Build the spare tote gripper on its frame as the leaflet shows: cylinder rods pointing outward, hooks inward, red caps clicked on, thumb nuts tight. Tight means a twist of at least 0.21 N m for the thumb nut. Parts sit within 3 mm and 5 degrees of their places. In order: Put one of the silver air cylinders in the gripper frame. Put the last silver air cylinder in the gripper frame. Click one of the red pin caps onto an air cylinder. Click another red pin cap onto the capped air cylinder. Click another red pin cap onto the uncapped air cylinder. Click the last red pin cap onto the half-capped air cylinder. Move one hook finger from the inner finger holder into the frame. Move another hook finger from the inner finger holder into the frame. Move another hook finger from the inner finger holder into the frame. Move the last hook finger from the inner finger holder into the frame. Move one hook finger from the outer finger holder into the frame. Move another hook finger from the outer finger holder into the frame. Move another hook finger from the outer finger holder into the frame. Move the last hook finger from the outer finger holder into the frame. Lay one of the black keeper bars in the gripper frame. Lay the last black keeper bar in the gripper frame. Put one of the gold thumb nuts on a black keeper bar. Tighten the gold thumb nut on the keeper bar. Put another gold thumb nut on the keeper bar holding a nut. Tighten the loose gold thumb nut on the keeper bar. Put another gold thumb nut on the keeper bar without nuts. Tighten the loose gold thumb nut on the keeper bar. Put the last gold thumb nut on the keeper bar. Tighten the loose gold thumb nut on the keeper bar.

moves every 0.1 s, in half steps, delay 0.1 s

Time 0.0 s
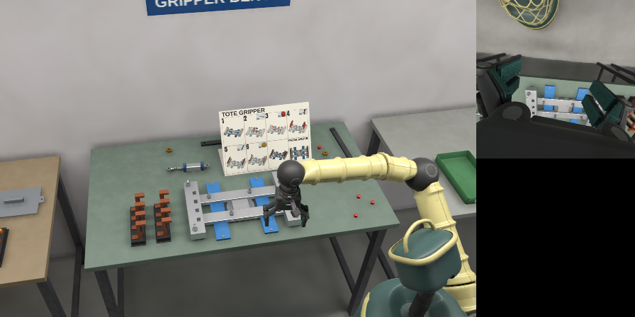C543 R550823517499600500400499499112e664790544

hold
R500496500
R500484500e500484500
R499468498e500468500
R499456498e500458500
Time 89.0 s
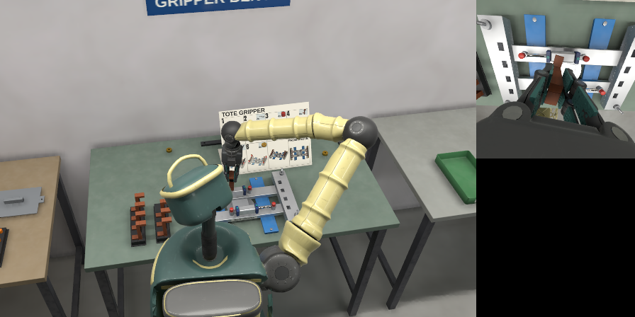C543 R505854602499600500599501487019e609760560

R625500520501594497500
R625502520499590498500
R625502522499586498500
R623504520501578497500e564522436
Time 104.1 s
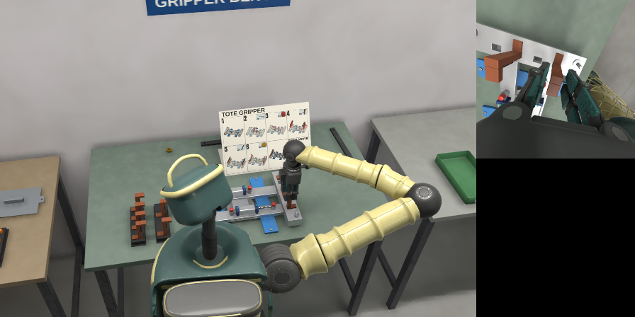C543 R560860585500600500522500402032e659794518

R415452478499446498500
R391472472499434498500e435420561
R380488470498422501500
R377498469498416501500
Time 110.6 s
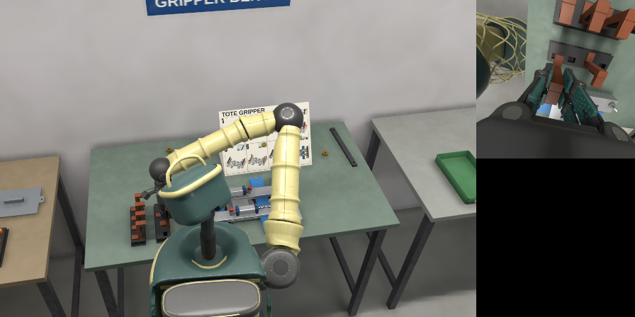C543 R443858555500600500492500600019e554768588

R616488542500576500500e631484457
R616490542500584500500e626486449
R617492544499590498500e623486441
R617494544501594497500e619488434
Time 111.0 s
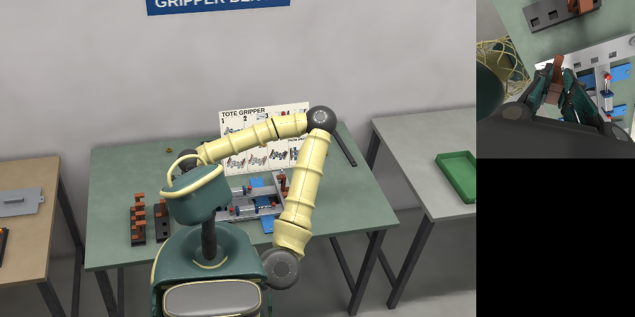C543 R468855564499600500546501589019e582764579

R617494544501596497500e613492430
R616492542501598497500e609496425
R619494543501600497500e604502423
R617494544501602497500e599510422
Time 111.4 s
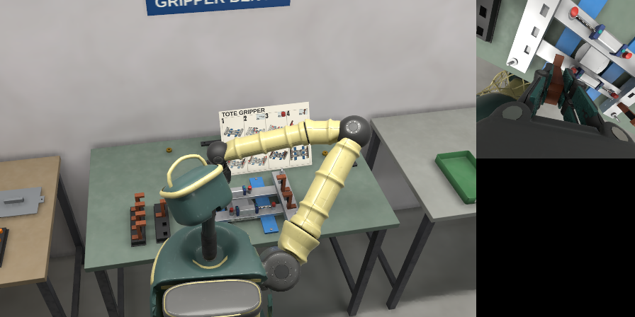C543 R493854574499600500593501536019e608764564

R616494542501600497500
R616494542501598497500
R619494543501596497500
R619496545501592497500e576538429
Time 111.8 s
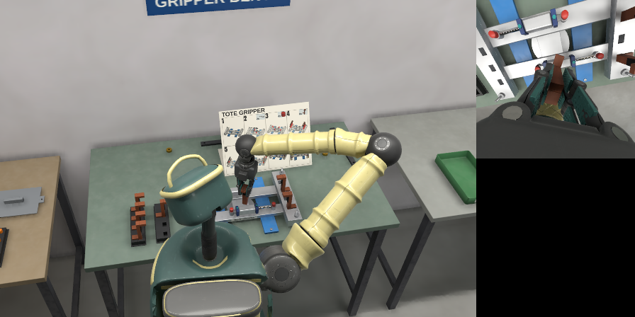C543 R519854583499600500592501462019e630768546

R617500546501586497500e572546435
R614504543501578497500e563546440
R604512538501568497500e552546451
R588518531501554497500
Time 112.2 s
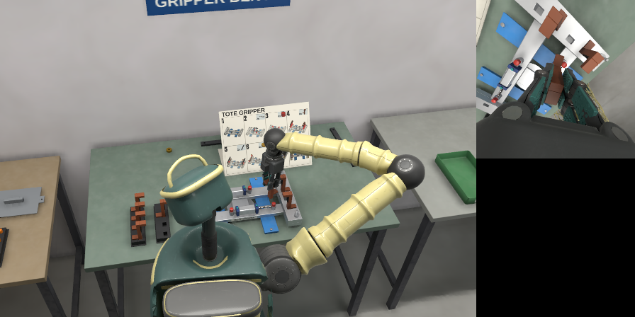C543 R545854592499600500550501413019e646778531

R560524523500536496500
R533522513500522496500
R510512505501510497500
R501502502
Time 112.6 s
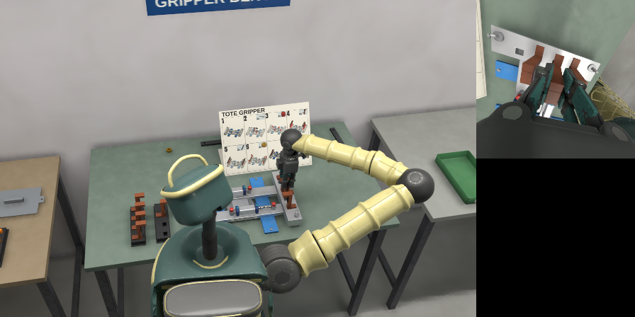C543 R558859597500600500522500402019e653785525

R500500500500500500500
hold
hold
hold
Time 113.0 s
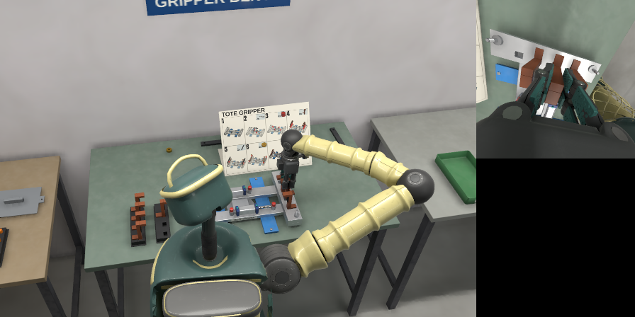C543 R559860598500600500521500402019e653786525

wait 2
R496500500
R493502498
R495504498
R497504499
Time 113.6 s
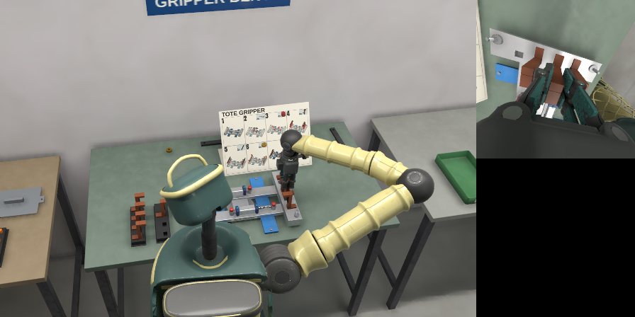C543 R558860598500600500521500402019e653785526

R500508500
R500514500
R497522499
R497524499
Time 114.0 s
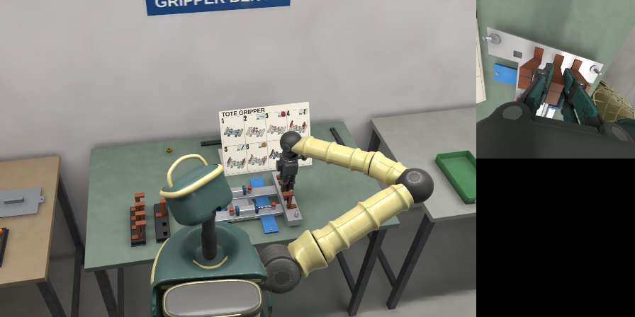C543 R558862598500600500521500402019e653786526

R498518501
R500510500
R500504500
hold
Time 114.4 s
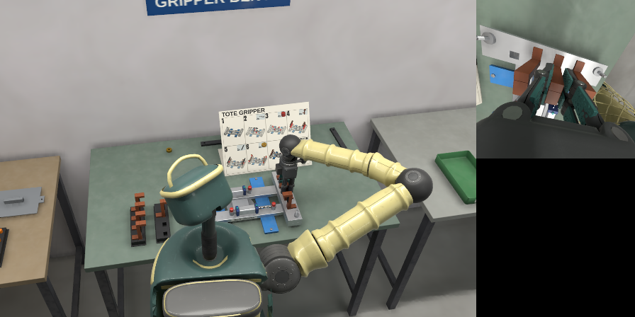C543 R558867598500600500521500402019e652787527

hold
R497500499500500500515
R497500499500500500513
hold
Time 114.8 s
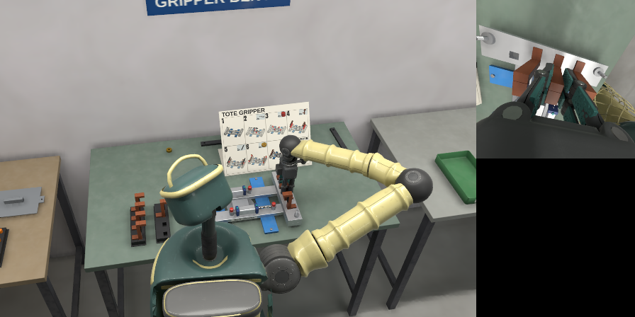C543 R558867598500600500521500402024e652787527

R500498500
hold
hold
hold
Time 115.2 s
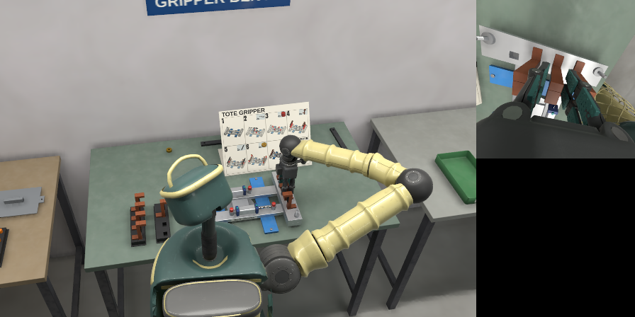C543 R558867598500600500521500402032e653787527

hold
R497466499
R495434498500498500500
R474424495500482500500
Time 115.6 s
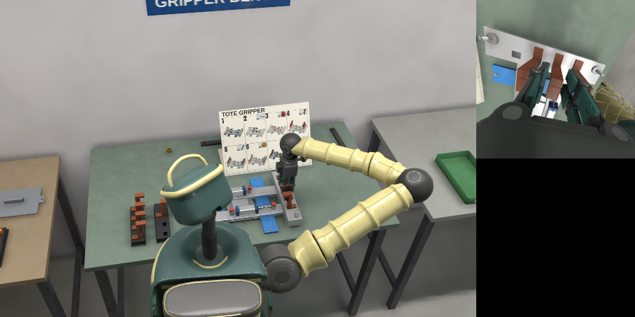C543 R558862598500600500521500402032e652786527

R445430491499462498500e471458519
R412452488499444498500
R389474484498432501500
R380488481498424501500
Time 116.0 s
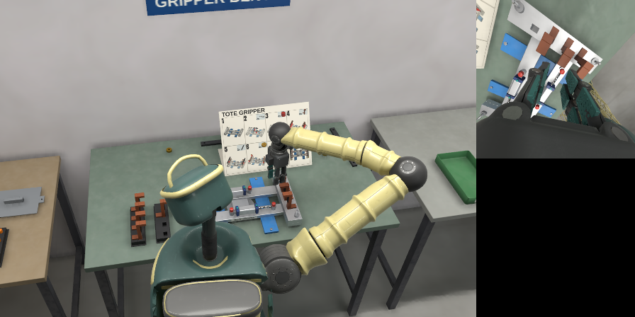C543 R544849595500600500551500414032e646777530

R375498480500416500500
R375506480500410500500e419470579
R377508480498406501500e417482582
R377510480497404503500e413488582
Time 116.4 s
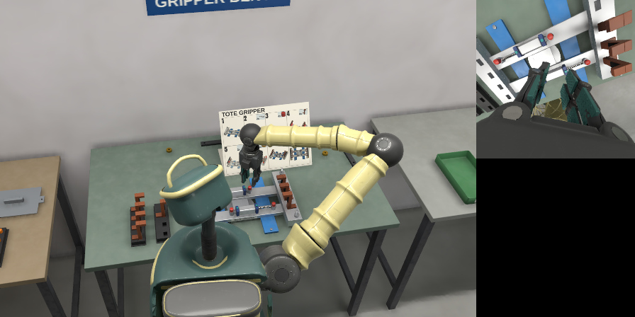C543 R517849591501600501593499463032e628766546

R375512480499402503500e409494581
R375512478499400503500e405502582
R375512480498400501500e402508579
R378512482499402503500e398514574
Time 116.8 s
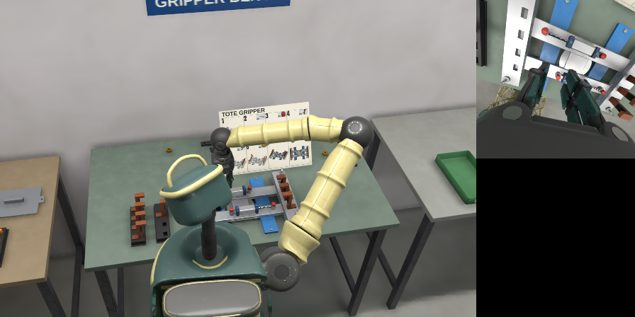C543 R491850587501600500594499535032e607763564

R377514480499402503500e394520571
R377512480499406503500e390524567
R377514480498410501500e386528562
R377516480499416503500e384530554
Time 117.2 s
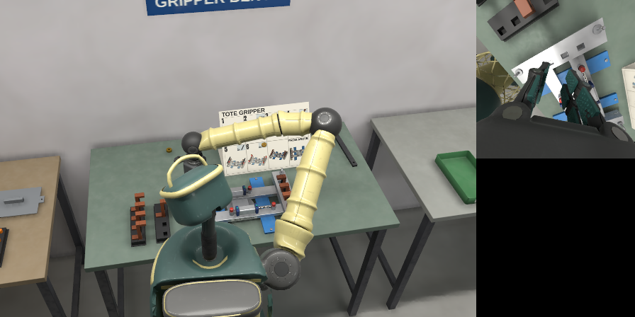C543 R464853582501600500546500589032e583766580

R379518479501424502500e385532547
R390522481501434502500
R405524486501446502500
R434524490501464502500
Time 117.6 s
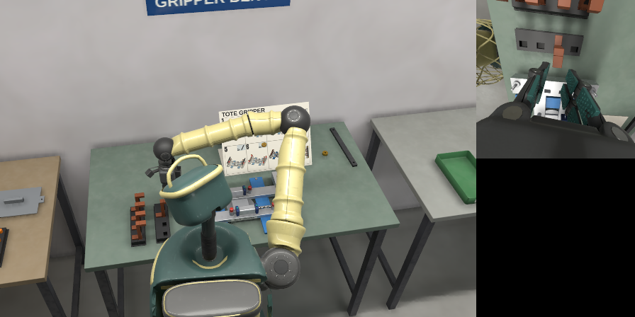C543 R439857578501600500494500600032e557773590

R464522494501480502500
R484514497
R496506500499498503500
hold
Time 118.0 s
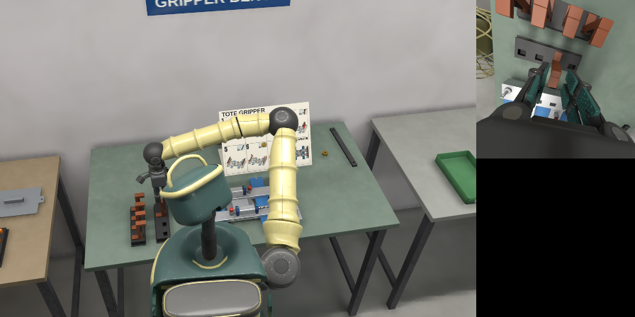C543 R432860577500600500480500598032e547777593

R501500502500500500500
hold
hold
hold
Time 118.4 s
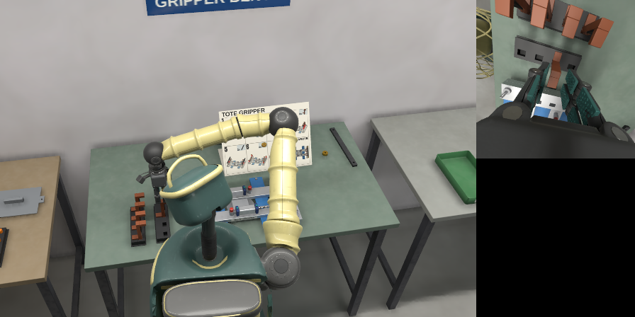C543 R432861577500600500480500598032e547777593

R502522499500498500500
R502544499
R500550500500498500500
R500542500
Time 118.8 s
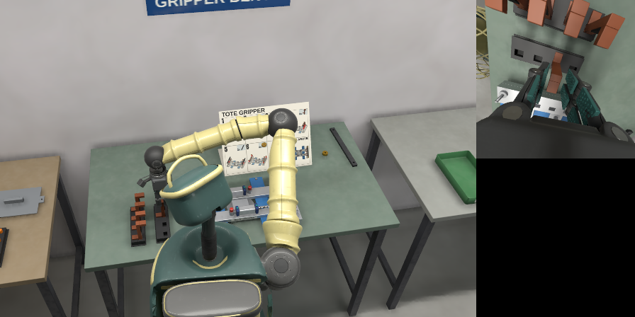C543 R432867578500600500479500598032e547779594

R499528498
R499518498
R500508500
R500502500
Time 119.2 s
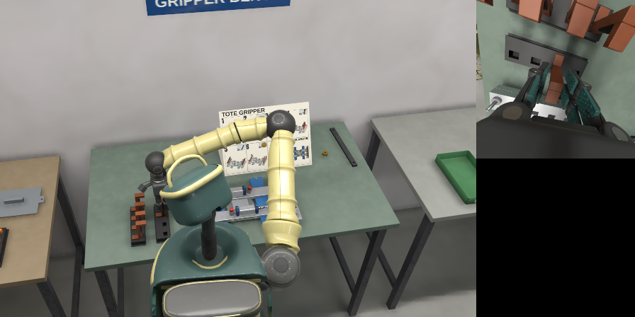C543 R432873577500600500479500598032e546782596

hold
R499500498500500500478
hold
hold
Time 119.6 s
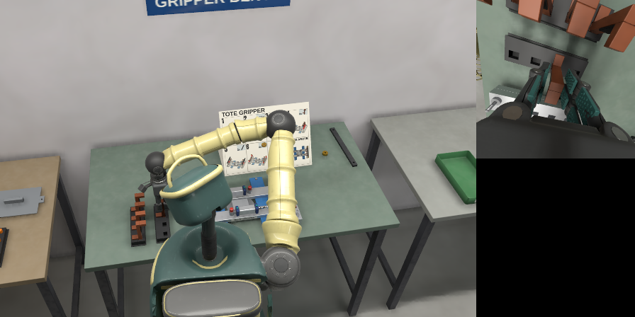C543 R432873577500600500479500598022e546782596

hold
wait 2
R500472500
R500446500
R500438500
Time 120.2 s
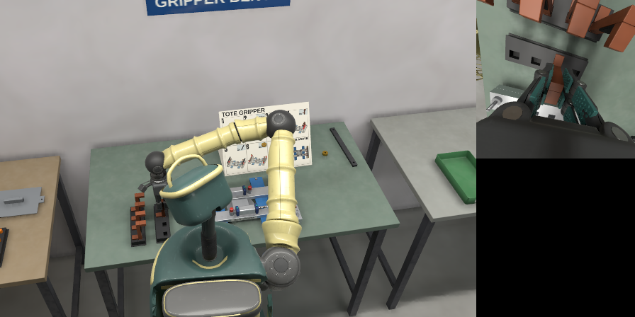C543 R432871577500600500479500598019e546781595

R500450500
R498470501
hold
hold
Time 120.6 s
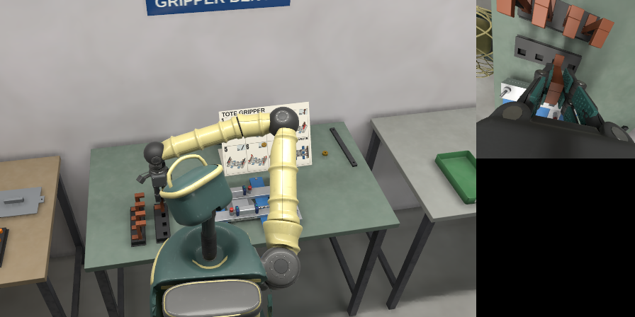C543 R432860577500600500479500598019e548777593

hold
hold
R527488509500516500500
R559478521500532500500
R591478532501550502500e593484480
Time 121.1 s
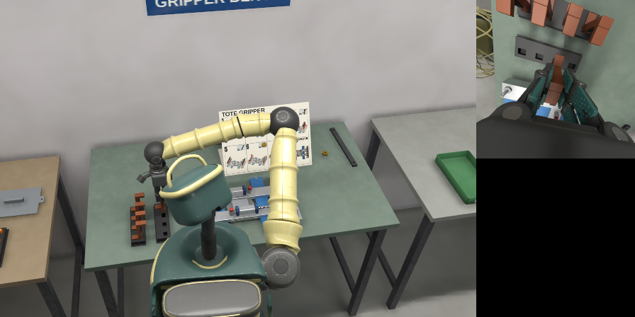C543 R434859578500600500484500599019e550776592

R609484540500566500500
R614488543500576500500
R614490543499582498500
R616490542499590498500
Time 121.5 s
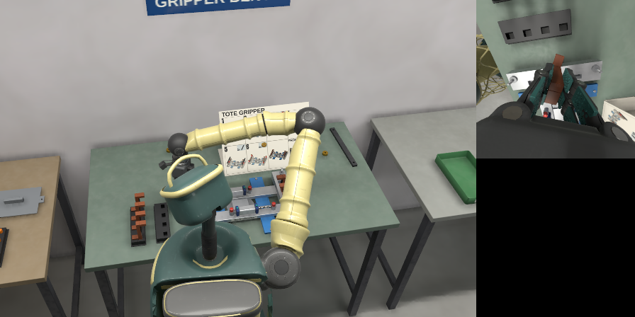C543 R456856586499600500530500595019e573771586

R616494542501592497500
R617494544502596499500e597488445
R616492542502600499500e594494442
R616494542499602498500
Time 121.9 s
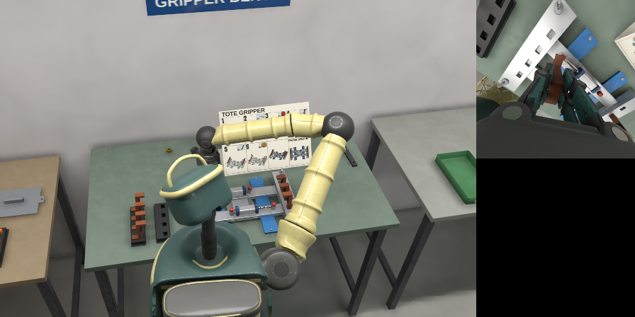C543 R482855596499600500585501553019e596768575

R617494544499602498500
R615492545501600497500
R616492542501598497500
R616494542502594499500e568508443
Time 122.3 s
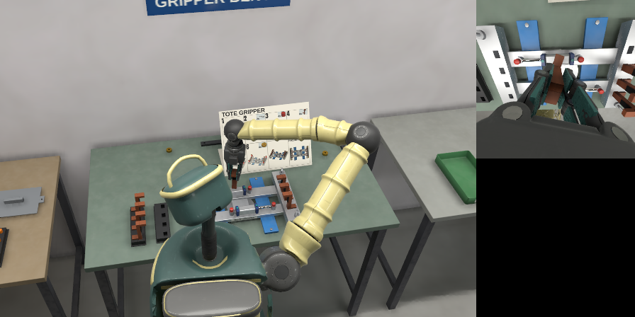C543 R508854605499600500598501479019e615767561

R617496544501590497500e565516446
R617500544501586497500
R614504543501580497500
R602510539501566497500
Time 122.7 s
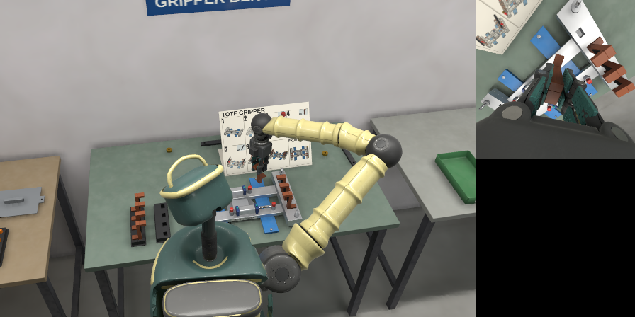C543 R533854614499600500562500421019e630770548

R587518534501552497500
R560524523501536497500
R530522512501522497500
R510512505501510497500
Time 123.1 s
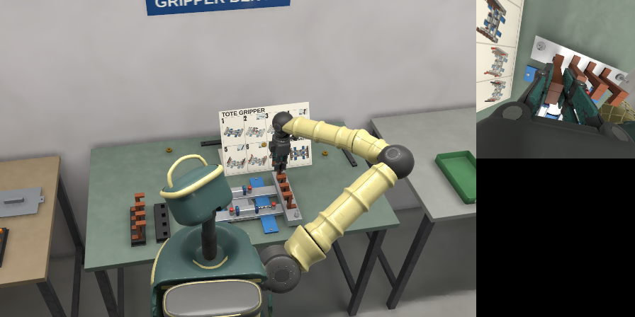C543 R552858621499600500525500403019e638774541

R501502502
R500498500500500500500
hold
hold
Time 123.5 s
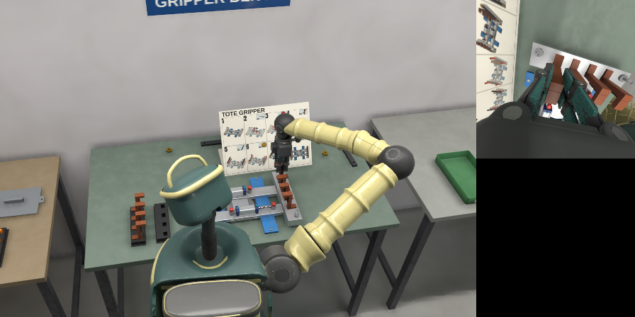C543 R554859622500600500521500402019e638775541

hold
hold
hold
R496504500
R494508500
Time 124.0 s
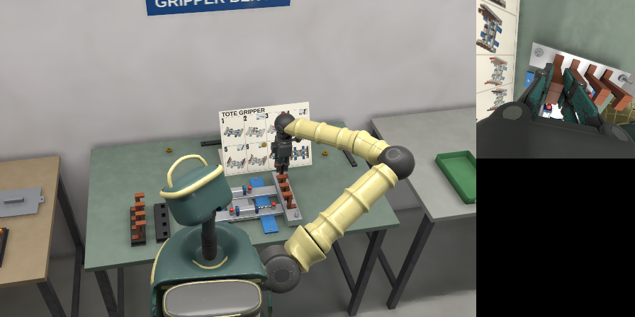C543 R554860622500600500521500402019e638775541

R494512500
R498514501e503510507
R500520500
R499524498
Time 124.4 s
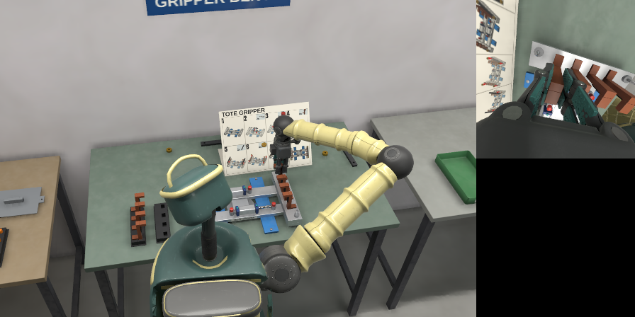C543 R553863622500600500521500402019e638776543

R497520499
R498510501
hold
hold
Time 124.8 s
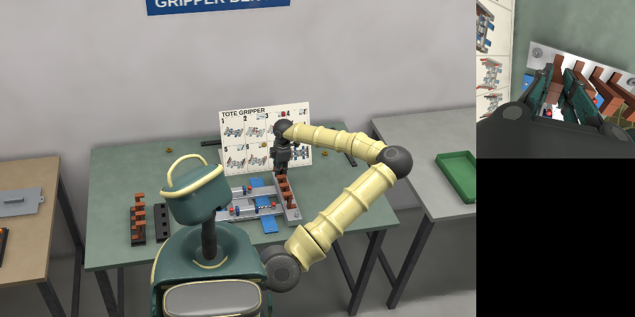C543 R553867622500600500521500402019e638777544

hold
R499500498500500500515
R499500498500500500513
hold
hold
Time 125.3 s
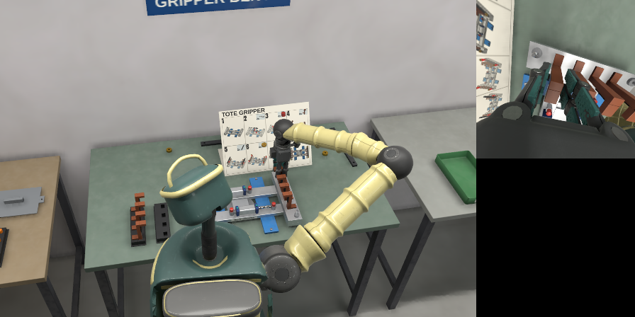C543 R553867622500600500521500402034e638777544

hold
hold
hold
R498468501
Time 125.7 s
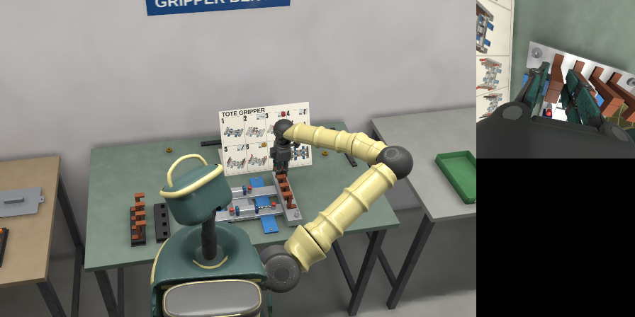C543 R553867622500600500521500402032e638777544

R496440500500498500500
R476436494500490500500
R453450488500478500500
R420466485499462498500
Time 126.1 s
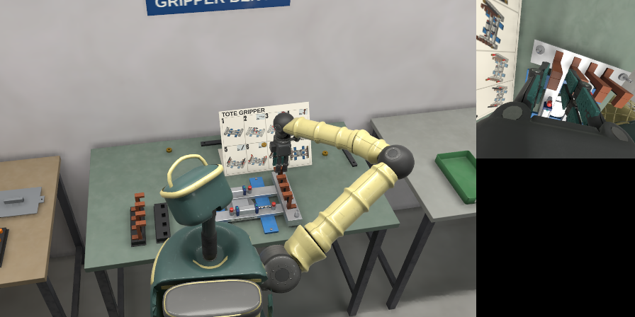C543 R551857621499600500524500403032e637774542

R391480477499450498500e444472544
R376490471500442500500
R375496468498436501500
R380500466498430501500
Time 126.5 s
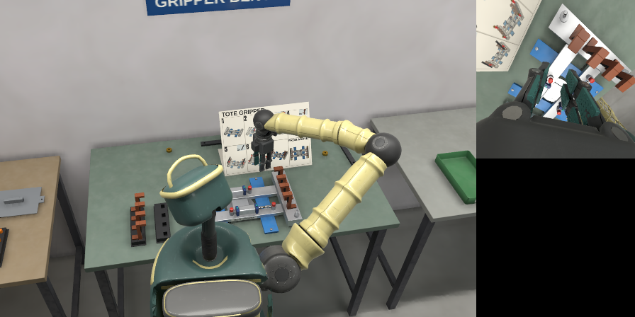C543 R530852617501600500557500418032e625767551

R380504464499426503500
R378506460499422503500e430498558
R380506457498420501500e426502560
R381506457498418501500e422504559
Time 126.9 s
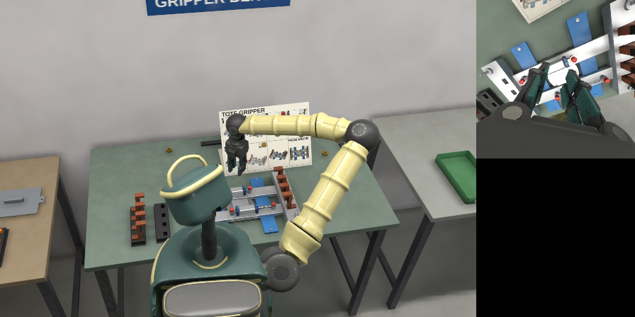C543 R504852609501600500592499460032e609764563

R381504455499416503500e418506556
R384504452499416503500e417508552
R385506449499416503500e412512550
R386506446499418503500e409516547
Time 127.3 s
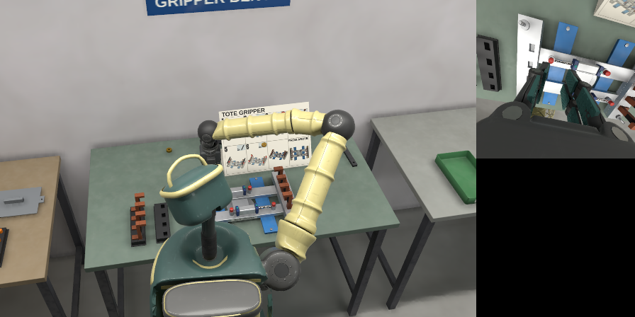C543 R478853599501600500597499522032e590764575

R385506445498418501500e404518546
R387506442500418500500e398520542
R388506441501420502500
R390506439499424503500
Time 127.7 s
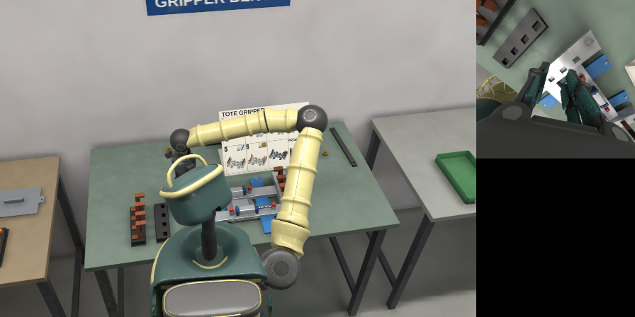C543 R453854587501600500566499575032e568767585

R391506436498428501500
R392510434498432501500
R396512432499438503500
R409516438501448502500
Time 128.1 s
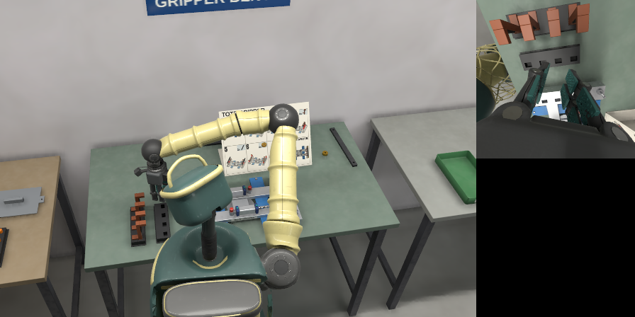C543 R429855573501600500516500599032e544771590

R422518446501458502500
R443520461499472503500
R468520478498482501500
R488512492
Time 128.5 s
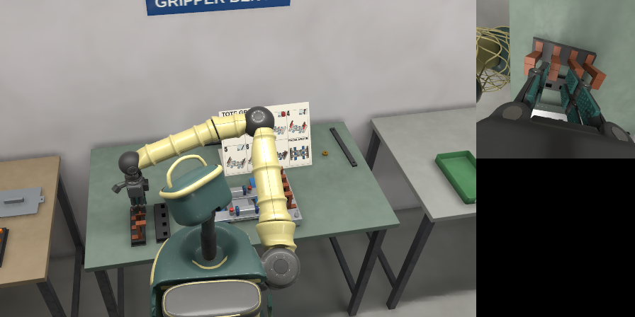C543 R412859561500600500484500599032e525776591

hold
hold
R500500500
hold
hold
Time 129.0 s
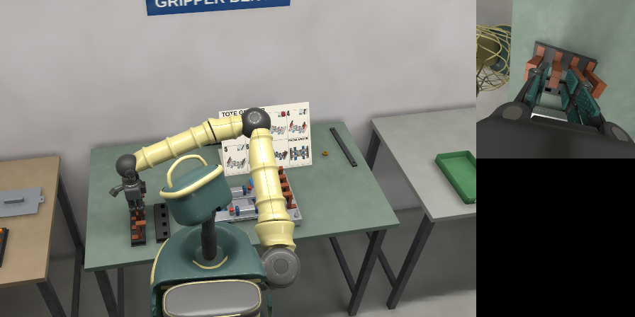C543 R410860560500600500480500598032e522777592

R500524500
R500546500
R498552501
R498540501
